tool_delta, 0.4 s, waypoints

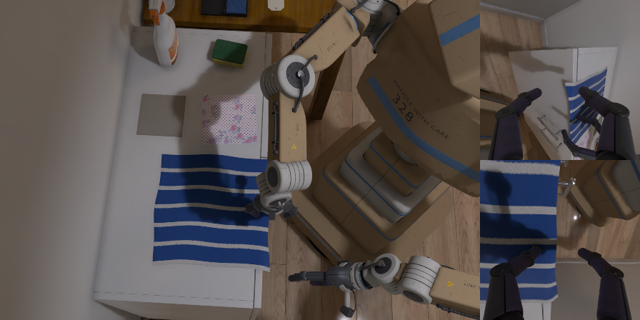R 84 1314 334, 4 100 1, 100 -4 -6, 61, tips 0 -40 146, 0 38 147. L 159 1279 161, -68 73 4, -73 -68 4, 60, tips 0 39 146, 0 -38 147. Camera 1331, 0 94 35, 100 0 0

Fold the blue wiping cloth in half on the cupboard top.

R512504490499499500498t500502500i500500500 L500500500500500500499t500500500i500500500
